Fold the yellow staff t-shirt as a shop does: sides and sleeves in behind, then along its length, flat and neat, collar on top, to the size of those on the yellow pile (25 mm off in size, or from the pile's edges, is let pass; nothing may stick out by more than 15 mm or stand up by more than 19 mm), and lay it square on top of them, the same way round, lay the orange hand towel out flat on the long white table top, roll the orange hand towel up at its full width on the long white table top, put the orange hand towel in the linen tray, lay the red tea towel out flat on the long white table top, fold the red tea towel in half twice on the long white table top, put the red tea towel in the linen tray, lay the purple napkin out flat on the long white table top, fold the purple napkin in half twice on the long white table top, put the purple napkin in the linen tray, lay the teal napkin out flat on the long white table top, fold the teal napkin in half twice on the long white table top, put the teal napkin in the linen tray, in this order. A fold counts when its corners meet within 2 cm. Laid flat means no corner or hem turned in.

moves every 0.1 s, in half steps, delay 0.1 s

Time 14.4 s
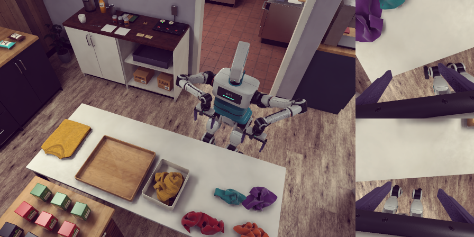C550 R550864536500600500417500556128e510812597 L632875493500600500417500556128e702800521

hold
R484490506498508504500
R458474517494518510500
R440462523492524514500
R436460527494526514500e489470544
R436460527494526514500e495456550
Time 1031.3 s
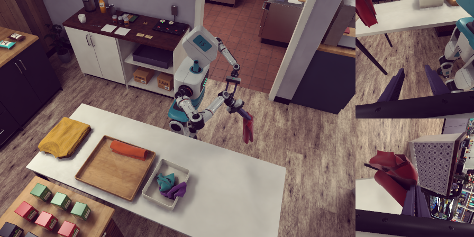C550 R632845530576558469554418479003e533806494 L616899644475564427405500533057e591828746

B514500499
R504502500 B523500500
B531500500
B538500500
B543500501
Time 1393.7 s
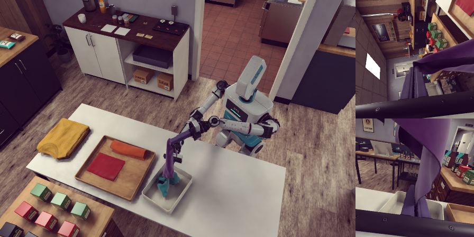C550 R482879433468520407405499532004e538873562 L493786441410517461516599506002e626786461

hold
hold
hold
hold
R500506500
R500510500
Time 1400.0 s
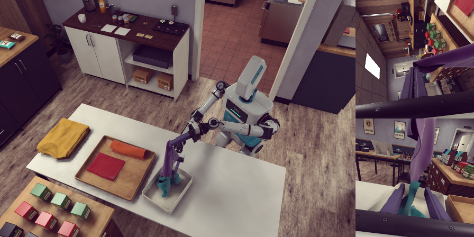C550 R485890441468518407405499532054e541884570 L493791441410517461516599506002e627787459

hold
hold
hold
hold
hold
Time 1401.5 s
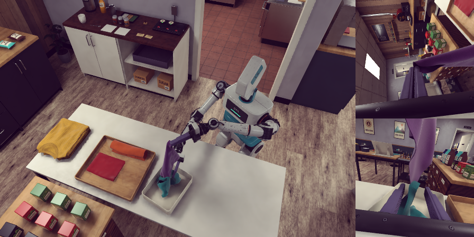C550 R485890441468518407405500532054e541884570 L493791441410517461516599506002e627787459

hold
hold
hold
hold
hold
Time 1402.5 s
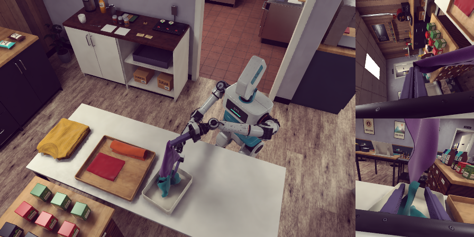C550 R485890441468518407405500532054e541884570 L493791441410517461516599506002e627787459

hold
hold
hold
hold
hold
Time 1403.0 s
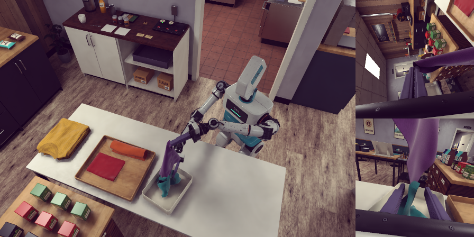C550 R485890441468518407405500532054e541884570 L493791441410517461516599506002e627787459

hold
hold
hold
hold
hold
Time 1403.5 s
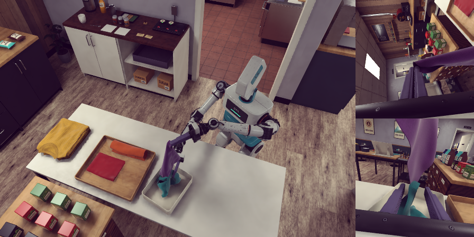C550 R485890441468518407405500532054e541884570 L493791441410517461516599506002e627787459

hold
hold
hold
hold
hold
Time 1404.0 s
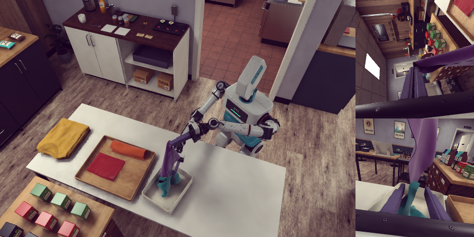C550 R485890441468518407405500532054e541884570 L493791441410517461516599506002e627787459

hold
hold
hold
R500506492498500500497
R500510486498500500505
R500512482
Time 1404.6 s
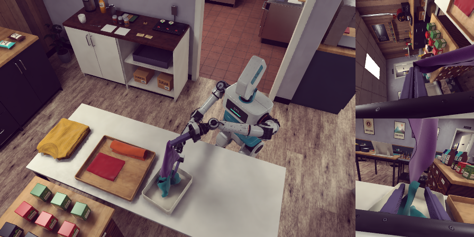C550 R485890440468517407405500532054e541883569 L493791441410517461516599506002e627787459

R500510484
R500506490
hold
hold
R500500500500500500483
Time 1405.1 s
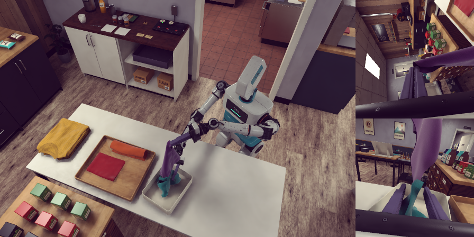C550 R485892437468517407405500532049e541881567 L493791441410517461516599506002e627787459

hold
hold
hold
R500500500500500500490
R500500500500500500490
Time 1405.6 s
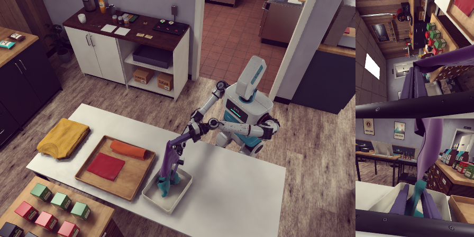C550 R485892437468517407405500532023e541881567 L493791441410517461516599506002e627787459

R500500500500500500493
hold
hold
hold
R500500500500500500493
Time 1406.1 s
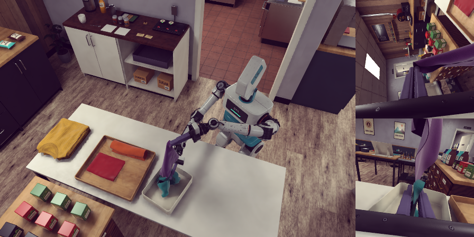C550 R485892437468517407405500532015e541881567 L493791441410517461516599506002e627787459

R500500500500500500493
R500500500500500500495
hold
hold
hold
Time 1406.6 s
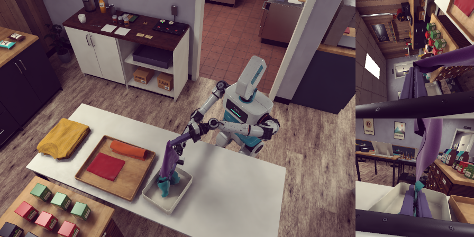C550 R485892437468517407405500532007e541881567 L493791441410517461516599506002e627787459

hold
hold
hold
hold
hold
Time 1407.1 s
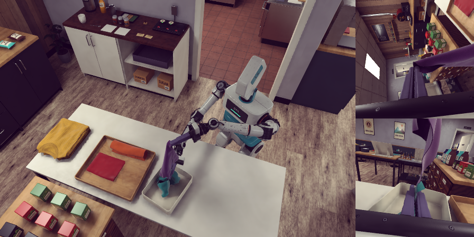C550 R485892437468517407405500532004e541881567 L493791441410517461516599506002e627787459

hold
hold
hold
hold
hold
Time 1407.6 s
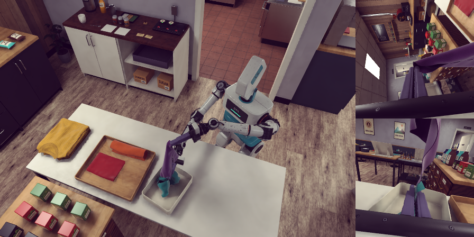C550 R485892437468517407405500532004e541881567 L493791441410517461516599506002e627787459

hold
hold
hold
hold
hold
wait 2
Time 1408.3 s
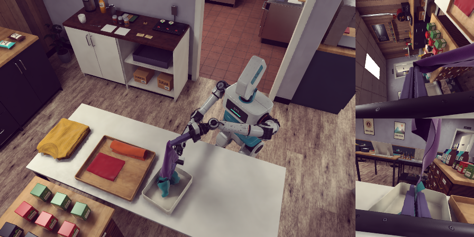C550 R485892437468517407405500532004e541881567 L493791441410517461516599506002e627787459

hold
hold
hold
R500478502506498514500 L508498498500502500500
R502456506510496526500 L516496496
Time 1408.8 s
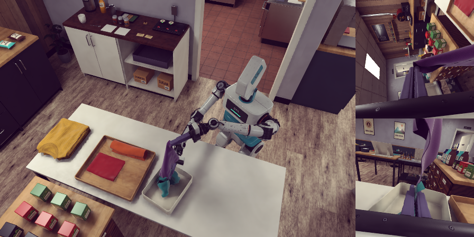C550 R485891437468517407405495532004e540881567 L493791441409517461516599506001e627787459

R500446506512496530500 L520494496500502500500
R500448504510496530500 L518494496500502500500
R500448504510496530500 L516494496500502500500
R500450504510496530500 L516494496500502500500
R502450504510496530500 L518496496500502500500
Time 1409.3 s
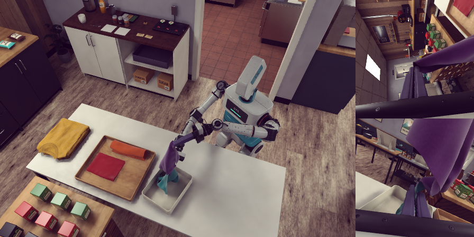C550 R485876438466518408410465526004e537878569 L498789440409517463516599506001e633787456

R502450504512496530500 L518496494500502500500
R500452504512496530500 L518496494e520494496
R500450504510494530500 L518498496500502500500
R500454506511494532500 L524506494
R500460506513496532500 L528516490500504500500
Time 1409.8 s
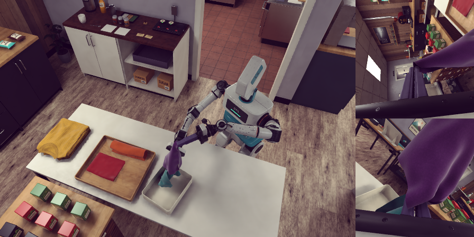C550 R485863440465518408423438517004e532872570 L504789438408517464516599506001e639786454

R502460504513496532500 L532522489
R500460502513496532500 L534522489500504500500
R502460504513494532500 L532520489500504498500
R500462504513494532500 L532522489500504498500
R500462504513496532500 L532522489
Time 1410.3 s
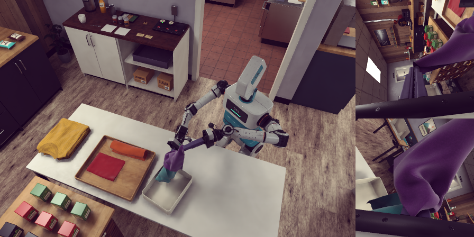C550 R485852441464519409445416505004e527864572 L512795435407517468516599505001e648790447

R500460504513496532500 L532522489500502500500
R500462506513496532500 L532520489500504500500
R500462506513494532500 L532520489500504500500e536512487
R500460504511494532500 L532522487500504500500e536512489
R500460504511496532500 L532520489
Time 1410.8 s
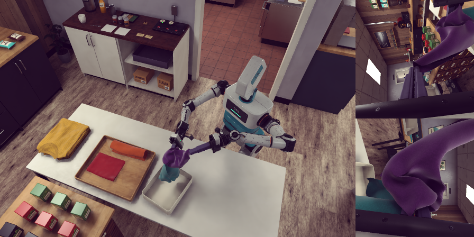C550 R485841442462518409473404492004e523855573 L521801432406516471516599504001e658794443

R500460504513496532500 L532522489500504500500
R500462502512496530500 L532524491
R500478502508498518500 L532542499500506500500
R500494502 L530564509500508502500
L530572513500510502500
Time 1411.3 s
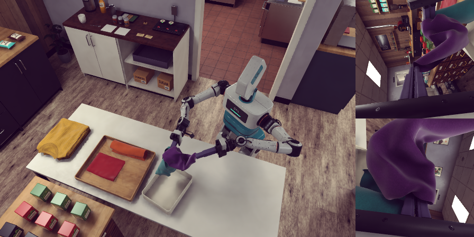C550 R485834443461517410493402484004e521848574 L530811431404516475515599503001e668803438

L530572515500510502500
L530570517500510502500
L526566516500508502500
L516542510500506502500
hold
